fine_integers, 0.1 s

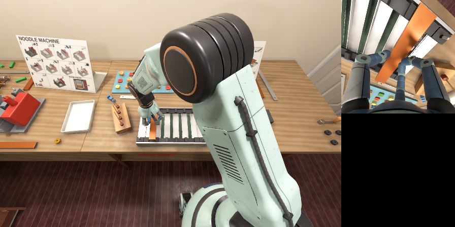R 398 305 62, -1 -5 -100, -1 100 -5, 22, tips 0 -27 146, 4 14 140, -6 14 140. Base. Head 0 57. Camera 38 210 696, 54 0 -84, 0 -100 0
39799,30533,6184,142,-31305,856,2228,0,-2710,14634,438,1427,13954,-586,1423,14014,0,0,0,12,10016

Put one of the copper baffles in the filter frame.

40599,30745,6183,143,-31308,719,727,0,891,12472,-1459,-881,11953,1352,-826,12000,-1,22,0,17,10013
